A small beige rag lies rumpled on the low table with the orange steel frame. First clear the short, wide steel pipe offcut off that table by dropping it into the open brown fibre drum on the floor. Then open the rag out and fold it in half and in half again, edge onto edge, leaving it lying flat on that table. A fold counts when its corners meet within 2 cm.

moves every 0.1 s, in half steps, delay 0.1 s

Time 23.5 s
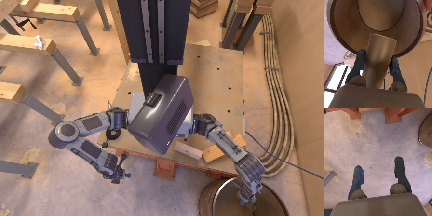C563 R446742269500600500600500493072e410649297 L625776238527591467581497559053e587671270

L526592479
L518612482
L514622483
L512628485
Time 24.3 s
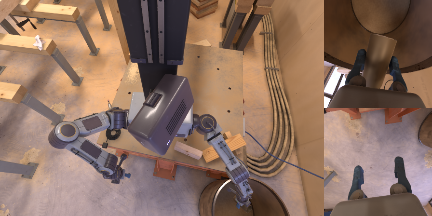C563 R446742269500600500600500493072e410649297 L631814232527590467581497559053e590713272

hold
L500508498
hold
hold
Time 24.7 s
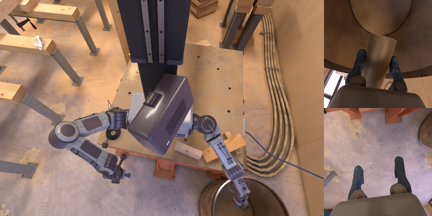C563 R446742269500600500600500493072e410649297 L631817231527590466581498559053e589718274

hold
L500500500500500500519
hold
hold
hold
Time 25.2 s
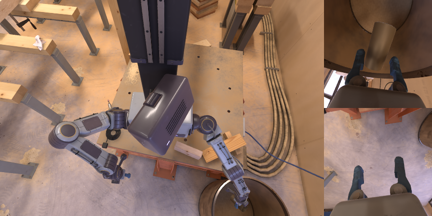C563 R446742269500600500600500493072e410649297 L631817231527590466581498559065e589718274

hold
hold
R504502500500494500500 L498480504502508498500
R512506499500482500500 L491442511504522496500
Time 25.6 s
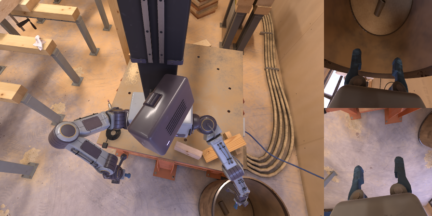C563 R446742269500600500600500493072e410649297 L631817232527590466581497558072e589717273

R520510498500470500500 L488402517508536497500
R524514496500462500500 L486374523511544495500
R526516497500458500500 L485364529513548495500
R526516499500456500500 L483362532513552495500e483364488
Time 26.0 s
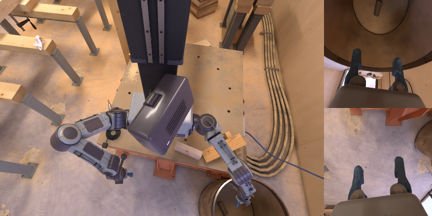C563 R449744268500600500599500513072e414649293 L628798235522591465592492538072e590695268

R528516499500454500500 L479368532513556495500
R530516497500450500500 L475376530515560493500
R530518497500450500500 L465396527515562493500
R530516499500452498500 L451424525515564493500
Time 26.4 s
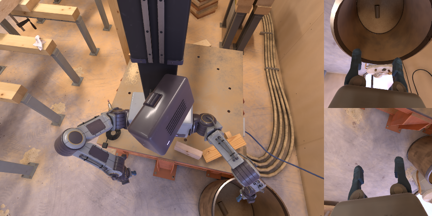C563 R454747268499600500591500540072e419649289 L624777240514593466599487504072e584675267

R528516499500454498494 L433446523515564493494
R528516499500454500500 L411460525517566494500
R528516497498454500491 L391468527517568494491
R528516497498454500500 L376472530517568494500
